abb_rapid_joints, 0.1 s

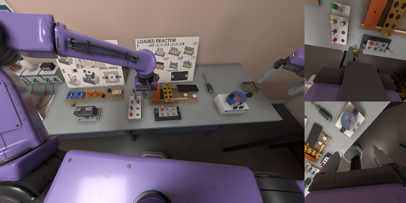R joints 169 75 30 100 59 134 -3, 424 -452 312, 0 0 -100, -50 -87 0, 94. L joints 139 19 49 112 -30 -72 93, 420 61 177, 0 1 -100, 15 -99 -1, 16. Torso joints 780. Base. Head 5 59. Camera 118 7 620, 52 5 -85, 9 -100 0
T_ROB_R: MoveAbsJ [169.4,74.8,30.3,99.5,58.7,134.5,-2.6], vmax, fine, tool0;
T_ROB_R: g_MoveTo 94.0;
T_ROB_L: MoveAbsJ [138.6,19.3,49.3,111.9,-29.9,-71.8,93.0], vmax, fine, tool0;
T_ROB_L: g_MoveTo 16.1;
Set_torso [779.7];
Set_base [0.0,0.0,0.0];
Set_head [5.0,58.6];

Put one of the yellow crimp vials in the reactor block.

T_ROB_R: MoveAbsJ [169.6,74.7,30.3,99.5,58.7,134.6,-2.6], vmax, fine, tool0;
T_ROB_L: MoveAbsJ [134.7,6.6,54.5,101.3,-25.3,-72.3,96.7], vmax, fine, tool0;
T_ROB_L: g_MoveTo 12.8;
Set_torso [778.8];
